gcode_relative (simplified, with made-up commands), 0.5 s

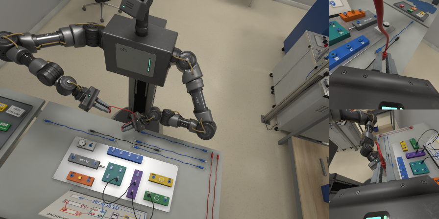R 409 -49 1138, -3 86 -50, 100 3 -1, 12. L 378 21 910, 47 -73 -50, -84 -54 0, 11. Base. Camera 885 224 1986, -56 0 -83, -24 96 16

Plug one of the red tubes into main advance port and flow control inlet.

T1 G91 G1 X74.3 Y-9.0 Z-91.4 A0.0 B-0.2 C-20.3 S0.3
T2 G91 G1 X72.3 Y1.3 Z19.6 A-0.2 B0.2 C11.0 S0.0
